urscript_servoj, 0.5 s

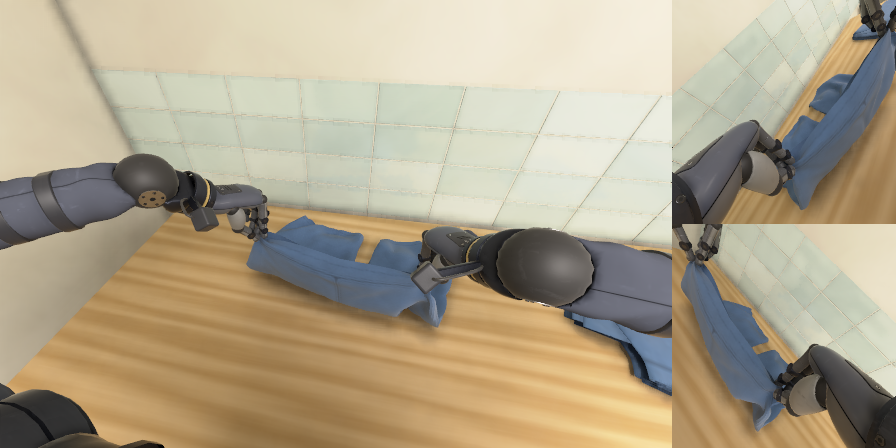R joints 89 40 -85 131 -130 75 -111, 461 -38 1011, 14 7 -99, 88 45 15, 0, tips 15 39 124, 21 51 126, 3 48 126, -12 47 122, -28 49 109. L joints -46 95 47 128 78 -46 22, 471 292 1011, 14 -6 -99, -89 43 -15, 0, tips 16 -37 123, 22 -50 126, 5 -46 125, -12 -47 122, -28 -49 109. Torso joints 671. Base. Head 17 41. Camera 131 25 1390, 72 22 -66, 30 -96 0
servoj([1.5467, 0.6940, -1.4804, 2.2892, -2.2702, 1.3088, -1.9431]) # right
rq_move(255) # right
set_thumb([0.015, 0.039, 0.124]) # right
set_index([0.021, 0.051, 0.126]) # right
set_middle([0.003, 0.048, 0.126]) # right
set_ring([-0.012, 0.047, 0.122]) # right
set_little([-0.028, 0.049, 0.109]) # right
servoj([-0.7987, 1.6634, 0.8275, 2.2280, 1.3605, -0.7951, 0.3835]) # left
rq_move(255) # left
set_thumb([0.016, -0.037, 0.123]) # left
set_index([0.022, -0.050, 0.126]) # left
set_middle([0.005, -0.046, 0.125]) # left
set_ring([-0.012, -0.047, 0.122]) # left
set_little([-0.028, -0.049, 0.109]) # left
set_torso([0.671])
set_base([0.000, 0.000, 0.0000])
set_head([0.2996, 0.7223])

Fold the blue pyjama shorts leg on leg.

servoj([1.4518, 0.7092, -1.5548, 2.4066, -2.3712, 1.2878, -1.9336]) # right
rq_move(254) # right
set_thumb([0.021, 0.075, 0.104]) # right
set_index([0.019, 0.027, 0.114]) # right
set_middle([0.005, 0.037, 0.119]) # right
set_little([-0.028, 0.048, 0.109]) # right
servoj([-0.8278, 1.4877, 0.7595, 2.3305, 1.3212, -0.8238, 0.2344]) # left
set_thumb([0.020, -0.071, 0.105]) # left
set_index([0.018, -0.027, 0.114]) # left
set_middle([0.005, -0.036, 0.119]) # left
set_little([-0.028, -0.050, 0.109]) # left
set_head([0.2996, 0.7247])
